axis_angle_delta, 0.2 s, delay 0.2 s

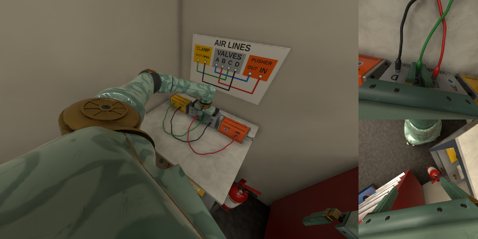R 388 -134 185, 0 0 -100, 0 100 0, 110. L 487 446 56, 5 2 -100, -32 95 0, 14. Base. Head 59 45. Camera 86 69 587, 37 61 -70, 85 -52 0

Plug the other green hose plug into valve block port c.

right position: 0.0 0.0 0.0
left position: 0.4 0.2 0.0; rotation: -0.80 0.60 0.01 0.5; gripper: 0.0
base: 0.0 0.0 0.0
head: -0.1 0.0
